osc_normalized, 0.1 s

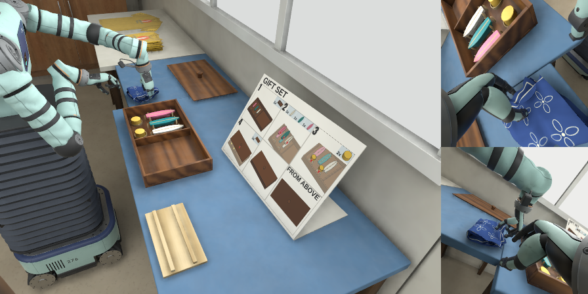R 361 0 87, 42 21 -88, 90 -21 38, 26, tips 12 13 105, 13 66 105, 5 37 62. L 501 16 34, 1 53 -85, -23 82 52, 20, tips 13 -17 104, 13 -62 106, 5 -36 62. Base. Camera 295 -1203 677, 33 71 -62, 91 -41 2

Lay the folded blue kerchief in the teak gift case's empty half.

[0.000, 0.000, 0.000, 0.000, 0.000, 0.000, 0.36, 0.000, 0.000, 0.000, 0.000, 0.000, 0.000, 0.000, 0.000, 0.000, -0.003, -0.011, 0.062, -0.016, 0.000, -0.007, 0.45, 0.000, 0.006, 0.000, 0.000, 0.000, 0.000, 0.000, 0.000, 0.000, 0.000, 0.000, 0.000]
